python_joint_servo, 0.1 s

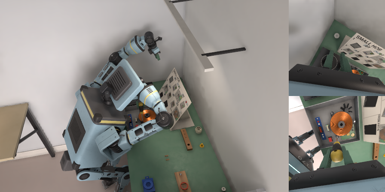R joints 142 18 -71 113 116 -105 28, 355 -34 234, 1 0 -100, 96 -29 1, 31. L joints 152 25 -84 49 91 -105 25, 663 270 352, 29 -1 -96, 0 -100 1, 22. Torso joints 307. Base. Camera -68 -1159 1454, 28 67 -68, 89 -44 -8
right.servo_j([2.476, 0.313, -1.240, 1.973, 2.028, -1.826, 0.494])
right.gripper.move(0.031)
left.servo_j([2.650, 0.443, -1.460, 0.858, 1.590, -1.827, 0.432])
left.gripper.move(0.022)
torso.move(0.307)
base.move(0.000, 0.000, 0.000)

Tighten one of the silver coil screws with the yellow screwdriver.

right.servo_j([2.472, 0.307, -1.232, 1.975, 2.029, -1.837, 0.066])
right.gripper.move(0.022)
left.servo_j([2.649, 0.443, -1.460, 0.858, 1.590, -1.827, 0.433])
